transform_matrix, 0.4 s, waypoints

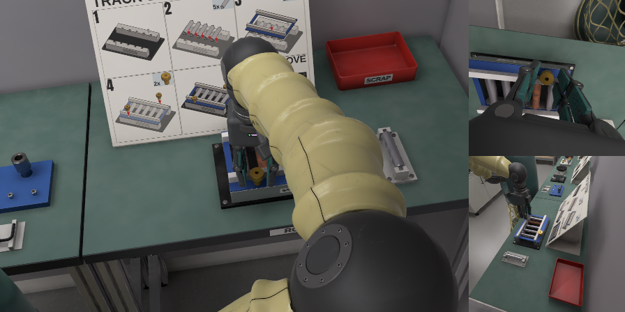R 619 -27 932, 0 1 -100, -75 66 1, 35. Camera 219 -543 1700, 38 55 -74, 77 -63 -7
matrix: -0.663 -0.749 0.000 0.619 -0.749 0.663 0.010 -0.027 -0.007 0.007 -1.000 0.932; gripper: 0.035

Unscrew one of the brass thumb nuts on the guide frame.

matrix: -0.657 -0.754 0.001 0.619 -0.754 0.657 0.010 -0.028 -0.008 0.006 -1.000 0.932; gripper: 0.000
